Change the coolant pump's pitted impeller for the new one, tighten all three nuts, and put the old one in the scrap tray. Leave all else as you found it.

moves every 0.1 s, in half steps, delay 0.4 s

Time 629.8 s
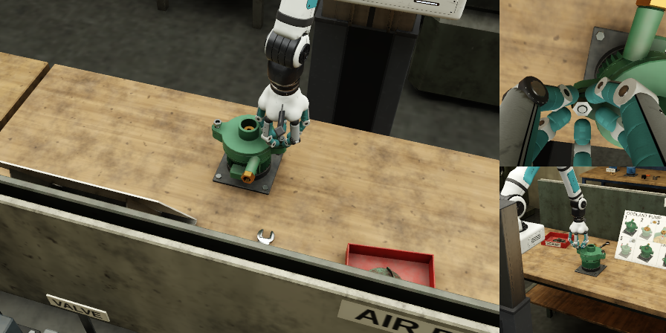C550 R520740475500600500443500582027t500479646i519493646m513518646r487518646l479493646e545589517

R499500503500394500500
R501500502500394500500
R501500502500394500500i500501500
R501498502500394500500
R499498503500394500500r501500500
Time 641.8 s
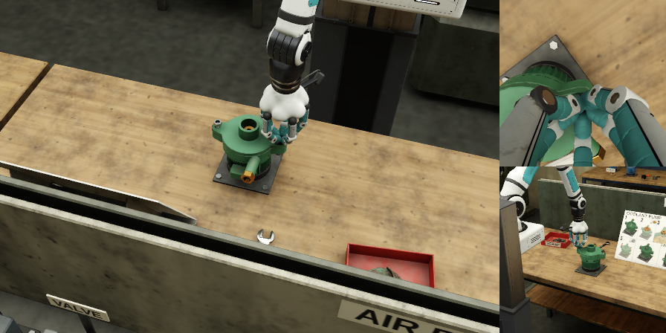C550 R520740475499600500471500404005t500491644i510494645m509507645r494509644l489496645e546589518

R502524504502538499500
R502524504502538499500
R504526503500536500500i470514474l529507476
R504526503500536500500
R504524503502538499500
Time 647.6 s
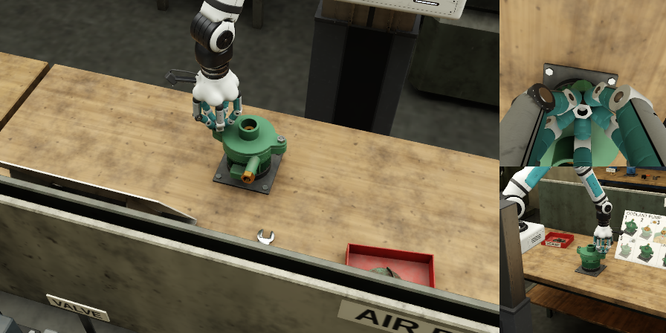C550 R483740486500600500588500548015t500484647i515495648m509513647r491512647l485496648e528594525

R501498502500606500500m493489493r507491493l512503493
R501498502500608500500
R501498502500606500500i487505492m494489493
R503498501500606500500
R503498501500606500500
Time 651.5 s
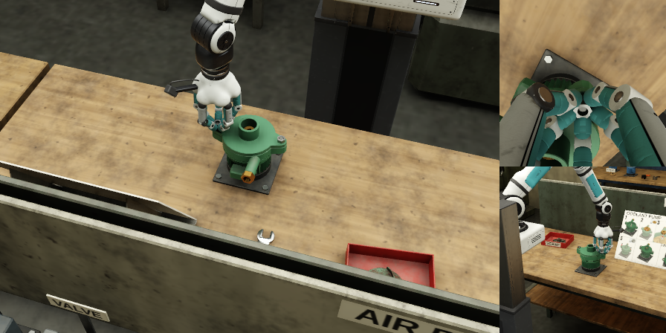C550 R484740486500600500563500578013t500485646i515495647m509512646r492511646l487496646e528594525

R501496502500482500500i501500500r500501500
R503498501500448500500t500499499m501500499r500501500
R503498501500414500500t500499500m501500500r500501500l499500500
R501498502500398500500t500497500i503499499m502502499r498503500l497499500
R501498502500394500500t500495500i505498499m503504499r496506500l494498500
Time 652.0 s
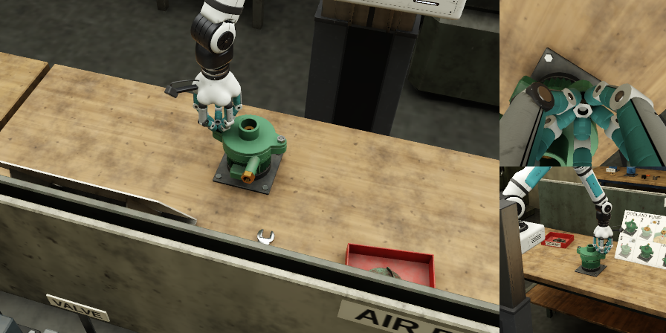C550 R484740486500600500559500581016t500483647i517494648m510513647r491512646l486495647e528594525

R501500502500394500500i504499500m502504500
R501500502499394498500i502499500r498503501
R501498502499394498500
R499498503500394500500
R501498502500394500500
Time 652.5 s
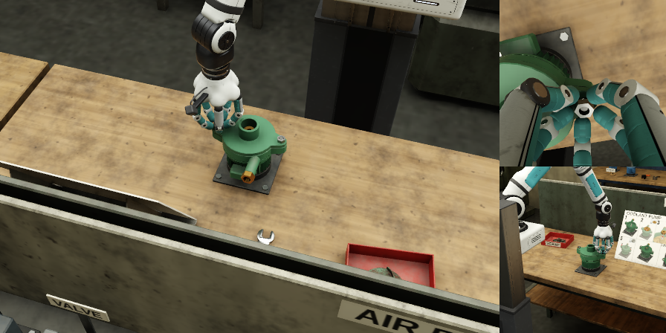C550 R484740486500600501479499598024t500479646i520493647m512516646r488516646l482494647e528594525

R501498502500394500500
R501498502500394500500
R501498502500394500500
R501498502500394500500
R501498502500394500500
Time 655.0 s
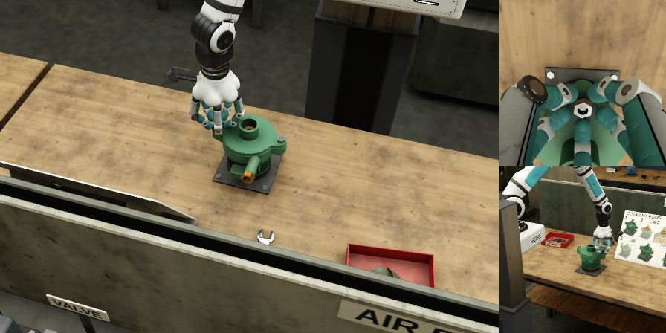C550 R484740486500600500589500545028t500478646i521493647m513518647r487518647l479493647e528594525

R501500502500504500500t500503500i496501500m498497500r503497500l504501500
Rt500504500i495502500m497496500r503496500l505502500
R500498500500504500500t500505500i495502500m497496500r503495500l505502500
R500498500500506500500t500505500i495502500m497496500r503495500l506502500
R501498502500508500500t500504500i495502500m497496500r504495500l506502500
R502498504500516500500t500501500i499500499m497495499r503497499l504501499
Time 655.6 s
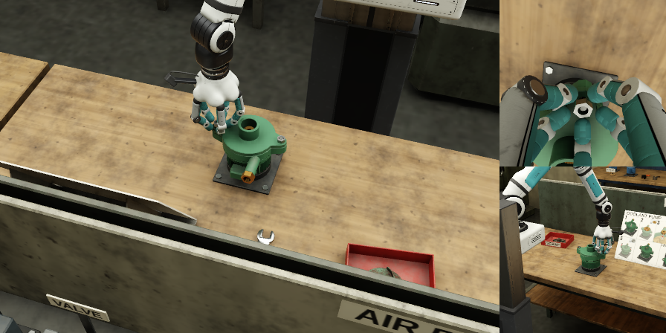C550 R484740486500600500586500551027t500479646i520493647m513517647r487517647l480494647e528594525

R502498504500548500500t500503498i495502496m497496497r503495496l506502496
R501500502500584500500t500506496i490504494m494493494r506492493l510503493
R501498502500604500500t500509495i487505493m492491493r507489492l514504491
R501496502500606500500
R501496502501606502500i489504494m492492494l514503492
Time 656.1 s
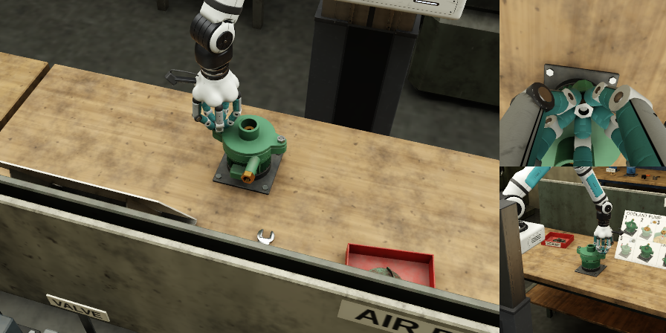C550 R484740486501600500590499544016t500484647i516495648m510513648r491512648l486495648e528594525

R501496502501606502500
R501496502500606500500r506489494
R504496503500606500500
R504496503500606500500
R504496503500606500500
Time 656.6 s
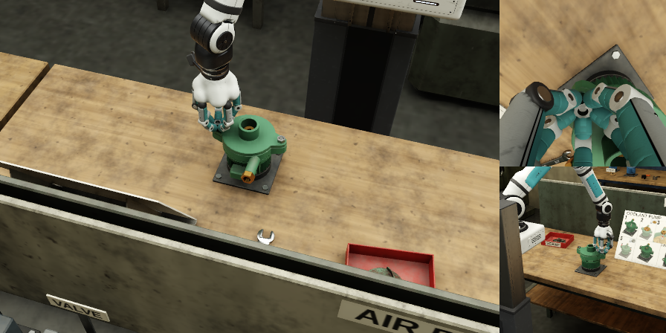C550 R483740486500600500590500457014t500485646i514495646m509511646r492512646l486496647e528594525

R504498503500608500500
R504498503500608500500
R504496503500606500500
R504496503500606500500i490502494m493492494r505488493
R504498503500606500500
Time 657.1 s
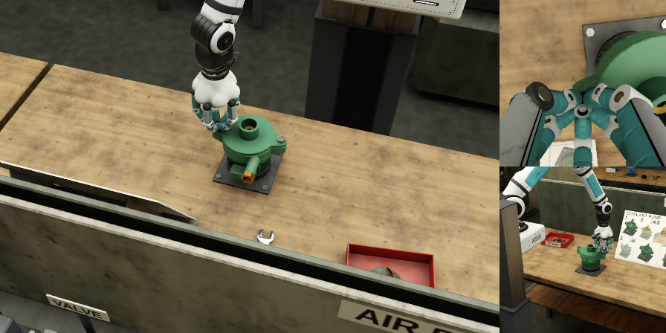C550 R483740486500600500513500401013t500485646i514496646m508511646r492512647l486496647e528594525

R504498503500606500500
R504496503500606500500
R504498503500606500500
R504498503498606501500
R504498500498606501500l515501492
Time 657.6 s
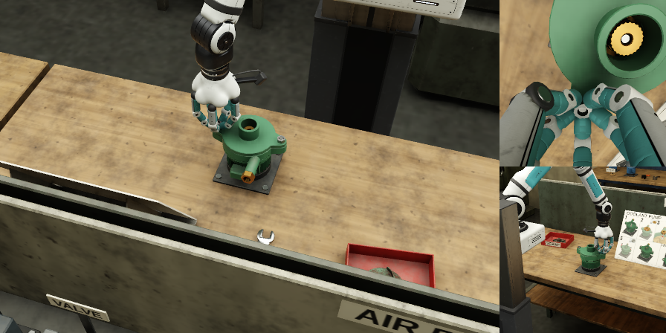C550 R483740486500600500423500436014t500485646i514496646m508512646r491512647l486496647e528594525

R504498500500606500500
R504498500499606498500i490503495m493493495l515499492
R504498500498606501500
R503496501500606500500
R503496501500606500500
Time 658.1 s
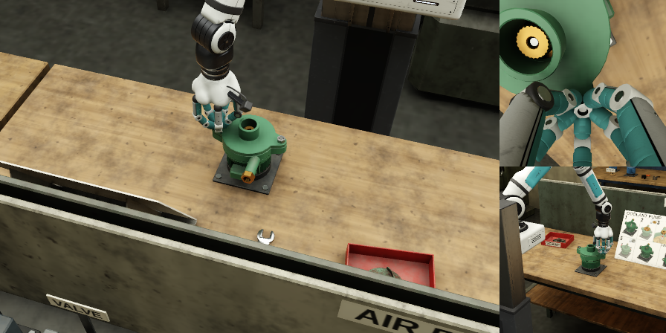C550 R483740486499600500404499529014t500485646i514495646m508512646r491511647l486498647e528594525

R503496501500606500500
R503496501498606501500
R503496501498608501500i489501494r506490493l515500492
R501496502500606500500
R501496502500578500500
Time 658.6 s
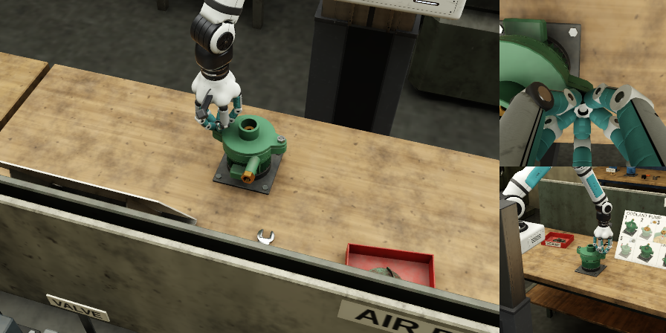C550 R484740486500600501473500596014t500484646i515496646m508512646r491511647l486496646e528595525

R501496502500536500500
hold
hold
hold
Rt500509495i489500494m494493495r506491494
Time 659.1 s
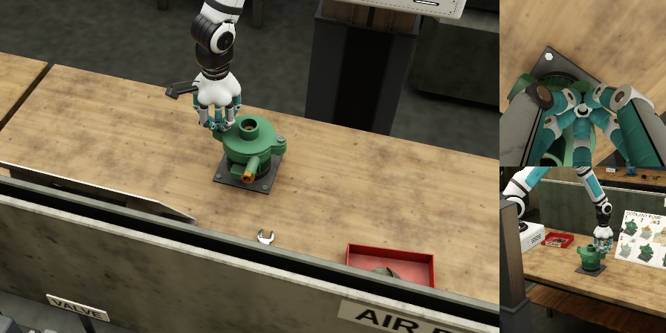C550 R484740486500600500560500580013t500484646i515496646m508512646r491511646l486496646e528594525

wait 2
R501494502500498500500t500507496i492500496m496495496r504494496l510500495
R501494502500496500500t500502499i498500499m499499499r501498499l503500499
R501494502500492500500t500499500i501500500m500501500r500501500l499500500
R501496502500482500500m501501500
R501498502500448500500i501500500r500501500l500500499
R501498502500414500500t500499500m501501500r499501500l500500499
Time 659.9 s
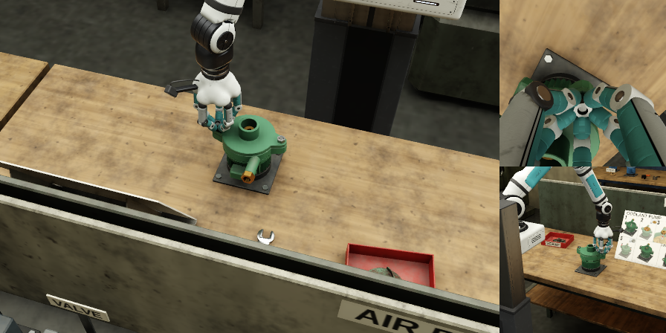C550 R484740486500600500562500579014t500484646i515495646m508512646r491511646l486496647e528594525

R501498502500398500500t500497500i503498500m502503500r498502500l497499500
R501498502500394500500t500495500i505497499m504504500r497505500l494498500
R501498502500392500500t500497500i504498500l495498500
R501498502500394500500
R501498502500394500500r499502500
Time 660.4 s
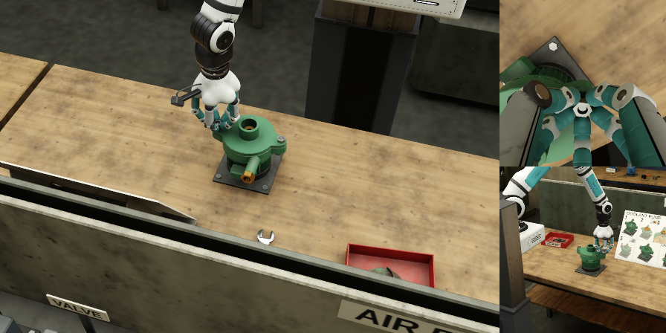C550 R483740486500600500519500598018t500482647i517495647m509514646r490513647l484495646e528594525

R503498501500394500500
R504498503500394500500
R502498504499394498500
R502500504499394498500
R501500502500394500500
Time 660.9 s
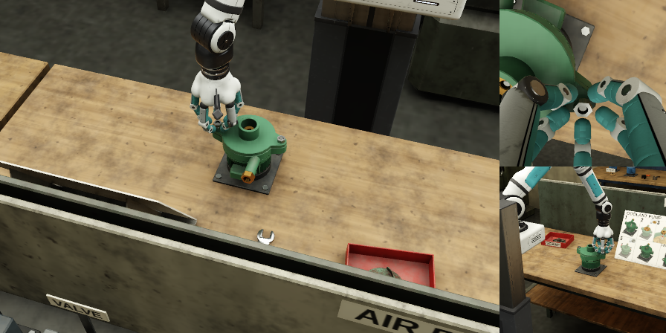C550 R483740486500600501428499569028t500478647i521493647m513517646r487517647l479493646e528594525

R501498502500394500500
R501498502500394500500
R501498502500394500500
R503498501500394500500
R500498500500394500500
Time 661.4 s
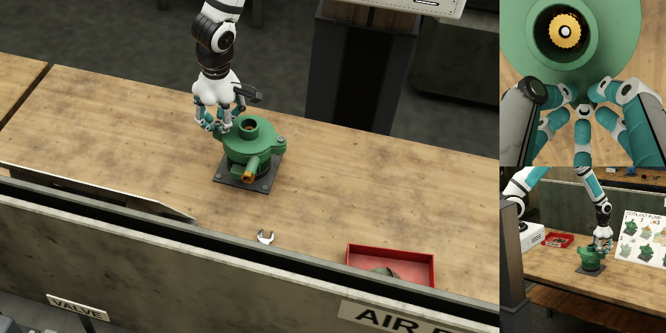C550 R484740486500600500403500477028t500478647i521493647m513517646r487518647l479493647e528594525

R501498502500394500500
R501498502500394500500
R501498502500394500500
R501500502500394500500
R501498502500394500500
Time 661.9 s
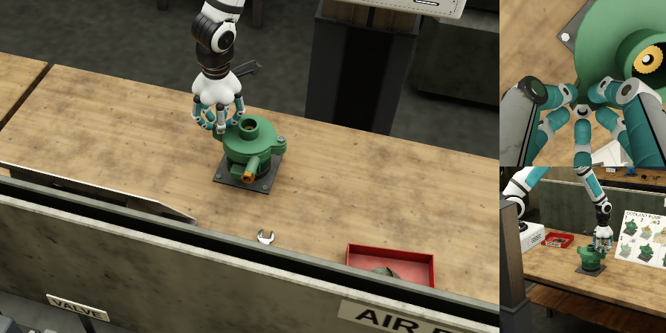C550 R484740486500600500467500406028t500478647i521493647m513517646r487518647l479493647e528594525

R501498502500394500500
R501498502500394500500
R501498502500394500500
R501498502500394500500
R501498502500394500500
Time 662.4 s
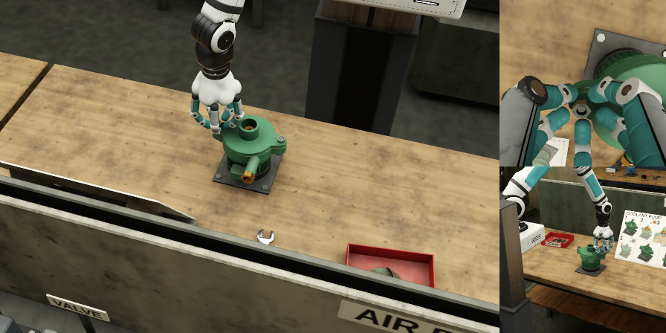C550 R484740486500600500561500421028t500478647i521493647m513517646r487518647l479493647e528594525

R501498502500394500500
R500498500500394500500
R500498500500422500500
R501500502500464500500
hold
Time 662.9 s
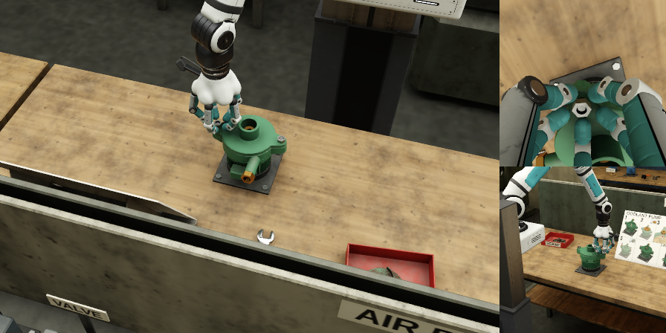C550 R484740486500600500600500509028t500478647i521493647m513517646r487518647l479493647e528594525

hold
hold
hold
hold
hold
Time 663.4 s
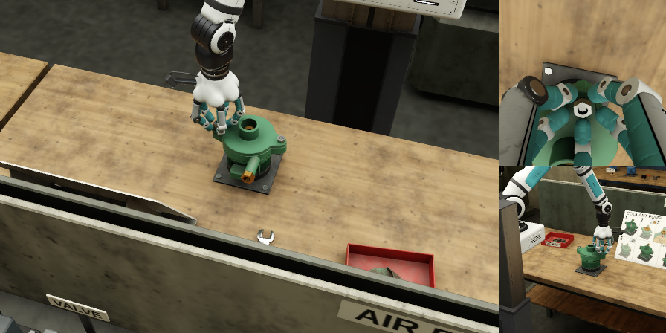C550 R484740486500600501586500552028t500478647i521493647m513517646r487518647l479493647e528594525

hold
R501500502500502500500t500503500i498501500m499499500r501498500l502500500
R501500502500504500500t500505500i495501500m497496500r503496500l505501500
R501500502498504501500t500505500
R503498501498504501500t500505500i495502500m497496500r503496500l505502500
R503498501500506500500t500505500i495502500m497496500r503496500l505502500
R503498501500516500500i495502500m497496500r503496500l505502500
R503500501500550500500t500500499i500500499m500500499r501499499
R503500501500586500500t500505497i494502496m496495497r503496497l505501497
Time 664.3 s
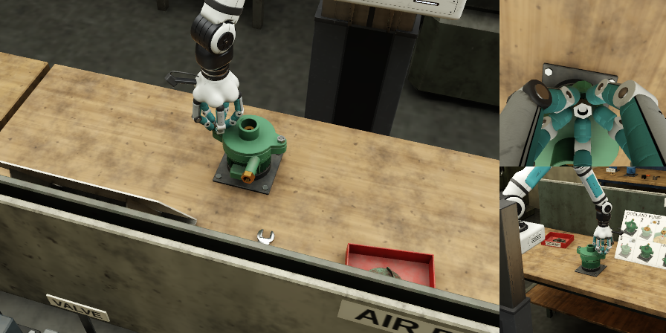C550 R483740486500600500587500550021t500482647i518494647m511515647r489515647l483494647e528594525

R503500501500602500500t500509495i489504493m493492494r506492494l509502494
R502500504500606500500t500511495i486507492m491489493r507491494l511502493
R502498504500606500500t500510495
R504498503499606498500m494489493
R504498503500606500500i488507493l511502494
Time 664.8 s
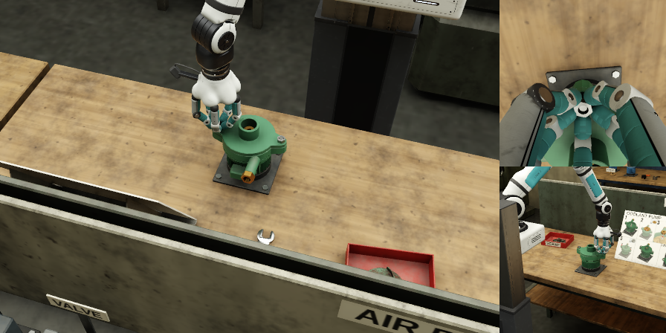C550 R484740486500600500599500515015t500484647i516494647m510513647r492512646l486496647e528594525

R504498503500608500500
R504498503500606500500
R504498503500606500500i488508493m496488493l511501493
R504498503500606500500
R505498502500606500500
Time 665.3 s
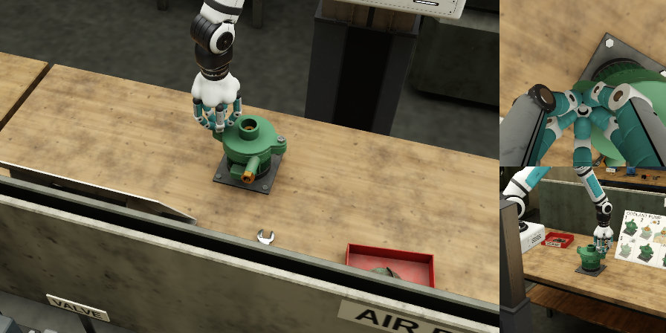C550 R483740486500600500567500425013t500486647i514494647m507513646r492511646l487496646e528595525

R505498502500606500500
R504498500500606500500
R504498500498608501500
R504498500498608501500
R504498500500606500500i489509493m496487493r507491494l511501495
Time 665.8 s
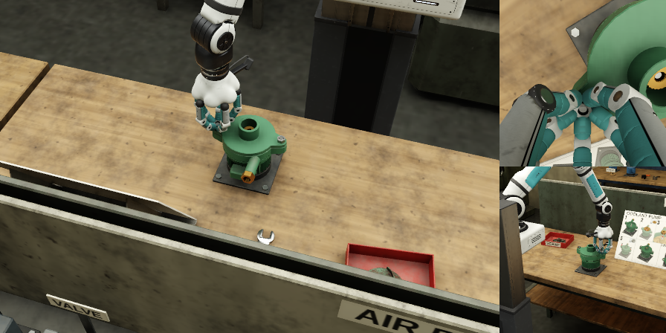C550 R483740486500600500473500404013t500486647i514494646m508513646r491511646l487496646e528595525

R504498500500606500500
R503498501500606500500
R503498501498606501500
R503498501498606501500
R503498501500606500500
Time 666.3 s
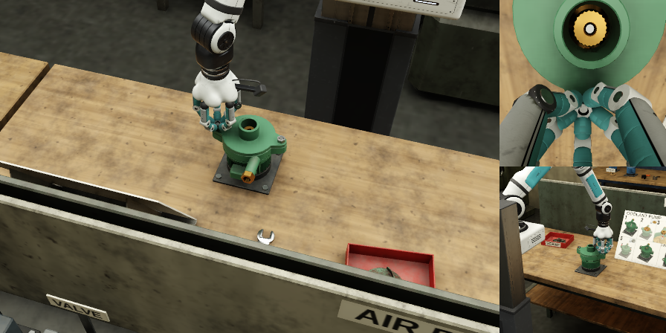C550 R484740486500600500404500470013t500486646i514495647m508513646r492512646l487496646e528595525

R503498501500606500500
R503498501500606500500
R503498501500608500500
R501498502500608500500
R501498502500606500500i489510493m494486492r507490493l509502495
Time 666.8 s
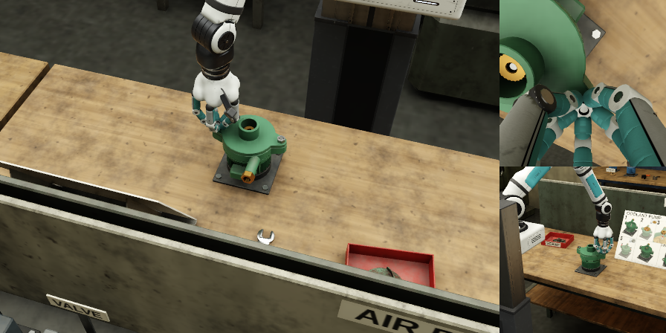C550 R484740486500600500423500564014t500486646i514495647m509513647r492512646l488496646e528594525

R501498502500606500500
R501498502500606500500
R501498502500578500500
R502498504500536500500
Rt500507496i491510494m494488493r505492495l507500496
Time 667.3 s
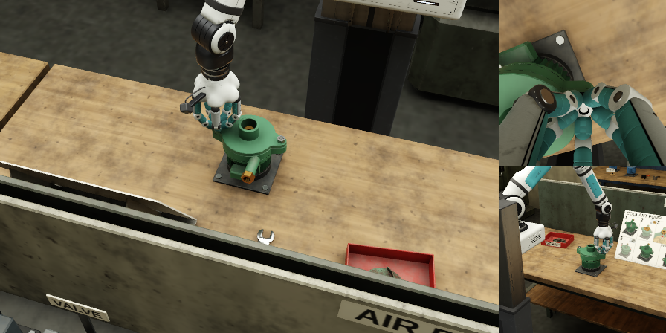C550 R484740486500600500512500599014t500486646i514495647m510513647r492512646l488496646e528594525

Rt500506497i492509495m495489494r505493496l506500497
Ri491507494m494489493r505492495l507501496
Rt500503498i496505497m497495497r503496497l504501498
R502498504500496500500t500501500i500501500m501500500r501500500l500501500
R501498502500492500500t500500499i501500500m501500500r500501500l499500500
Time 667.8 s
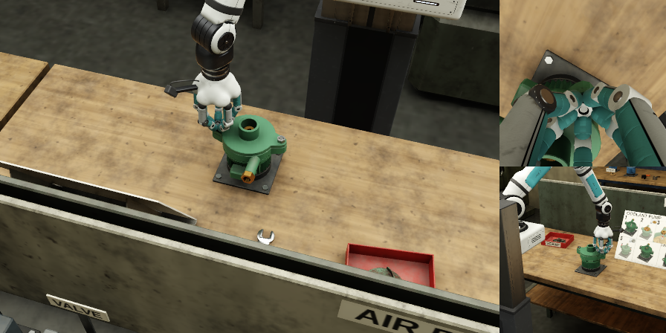C550 R484740486500600500563500578014t500486647i514494647m510512647r492512646l487496646e528594525

R501498502500488500500m501501500r500501500
R501498502500464500500t500499500i500500499m501501500r499501500l499500500
R501498502500426500500t500499500i501500500m501501500r499502500l499500500
R503498501500400500500t500494500i505499500m503504500r497505500l495499500
R503500501500394500500t500493500i505499500r496507500l493498500
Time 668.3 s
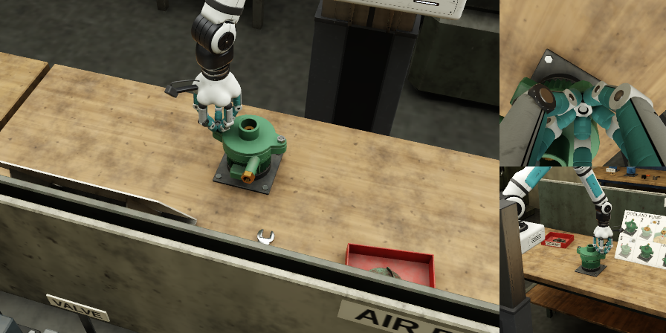C550 R484740486500600500561500579016t500485647i516494647m511514647r491512647l486495647e528594525

R501500502500394500500t500496500m501503500r498504500
R501498502500394500500i502500500l497499500
R502500504499394498500
R501500502500394500500
R501500502500394500500
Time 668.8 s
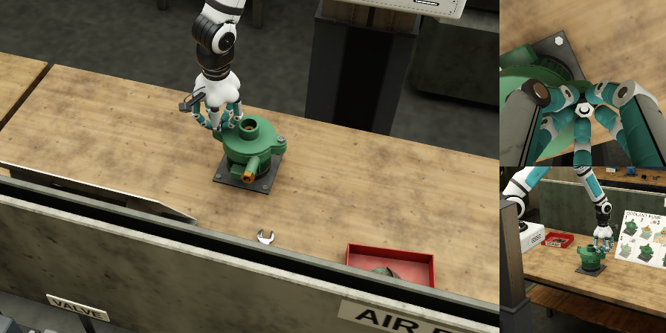C550 R484740486500600500497500600026t500479647i519493647m513517647r488516646l482494646e528594525

R501500502500394500500t500499500
R501500502500394500500
R501500502500394500500
R502500504500394500500
R502500504500394500500i499498500
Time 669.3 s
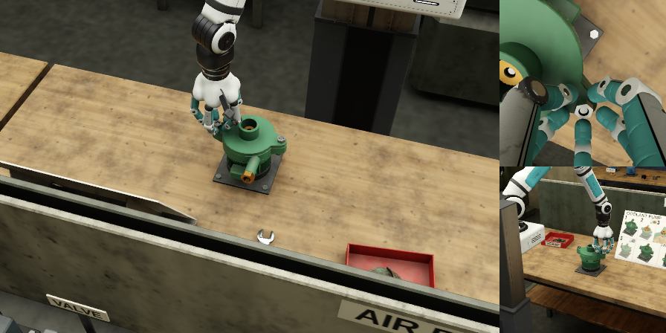C550 R484740486500600500414500552028t500479647i521493647m513518647r487518647l479493646e528594525

R501500502500394500500
R501500502500394500500i500499500
R501500502500394500500
R501500502501392502500
R504500503501392502500
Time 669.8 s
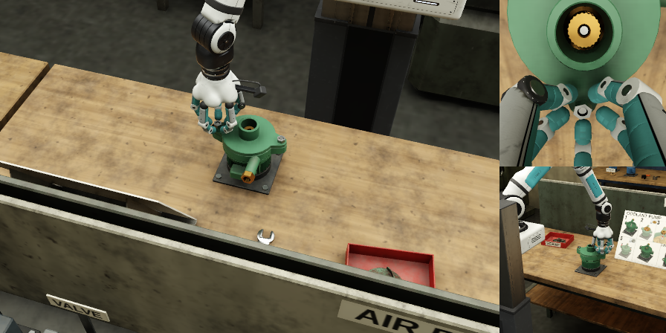C550 R484740486500600500410500456028t500478646i521493646m513518647r487518647l479493646e528594525

R504500504500394500500
R504500504502394499500m503497499
R501500502500394500500m504497500
R500500500500394500500i500501500
R499498503500394500500m502499500
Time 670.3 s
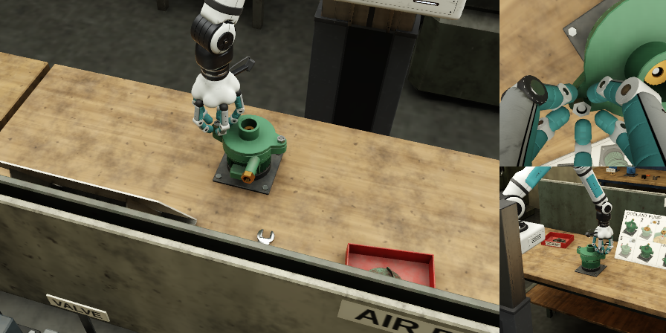C550 R483740486500600500488500401030t500478647i520493646m508522647r487518647l479493646e528594525

R502498504500394500500i501500501m501501501
R504500503500394500500
R502500504500394500500m499501500r502501500
R501498502500394500500m500501500
R501498502498394501500
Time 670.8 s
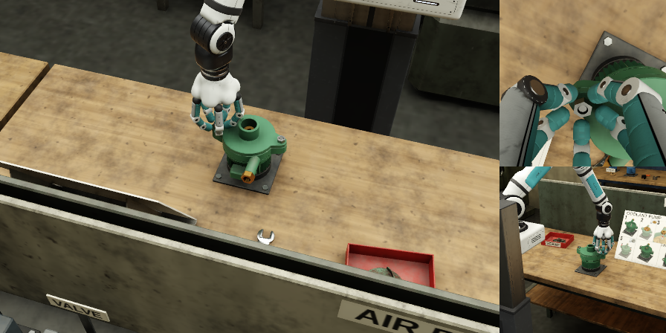C550 R483740486500600500577500436028t500478647i521493646m514516646r485517647l479493646e528595525

R501498502498406501500
R502498504500446500500
R501498502
Rr499500500
hold
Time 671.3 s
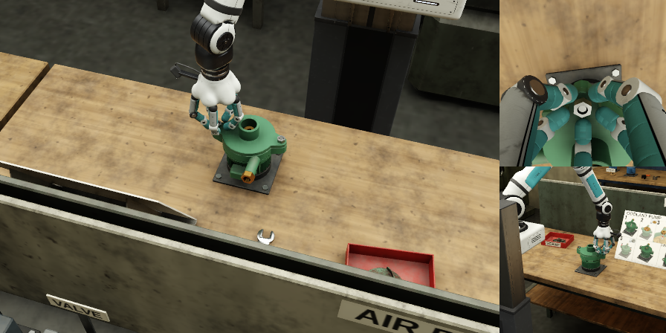C550 R484741486500600500595500530028t500478647i522493647m513518646r488517646l479493646e528595525

hold
Rt500502500i497501499m499498500r501498500l502501500
R501498502500504500500t500505500i494502499m497496500r503497500l504501500
Rt500505500r503497500
R501500502500504500500t500505500i495501500m497496500r503496500l504502500
R501500502500508500500t500505500i496501500m497496500r502496500l504502500
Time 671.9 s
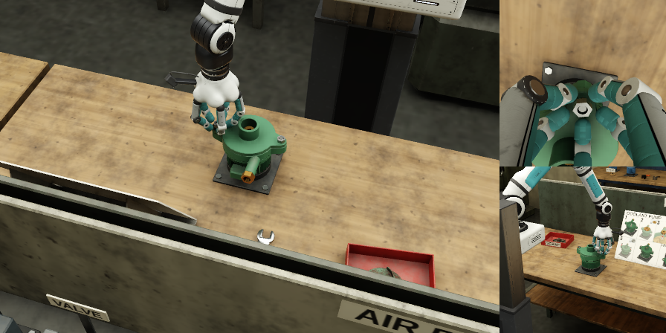C550 R484740486500600500586499551028t500478647i521493647m513518646r487518646l479493646e528595525

R501500502500516500500t500500499i498500500m497496500r502496500l504502500
R503500501500550500500t500499499i501500500m497496500r503496500l505501500
R503502501500586500500t500504499i497501499m498498499r501498499l503500499
R501502502500602500500t500508497i492503496m495496496r503495496l507500496
R499502503500606500500t500511495i487504493m491493493r505491493l511501493
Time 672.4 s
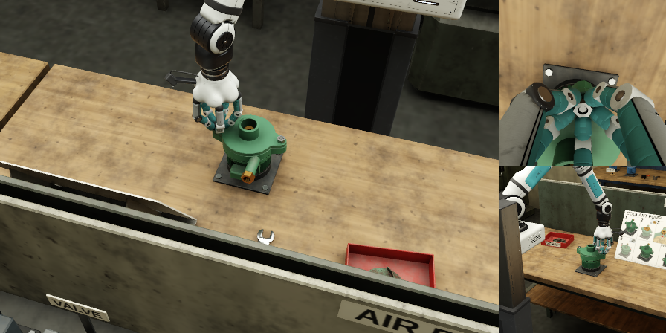C550 R483740486501600500589499546016t500484647i515495647m509513647r491513647l484495647e528595525

R501500502501608502500t500511495i487504493m491492493r506490493l513502493
R501500502501608502500t500510495l513501493
R501500502500608500500i489503494r505490494
R501498502500606500500l513500493
R501500502500606500500
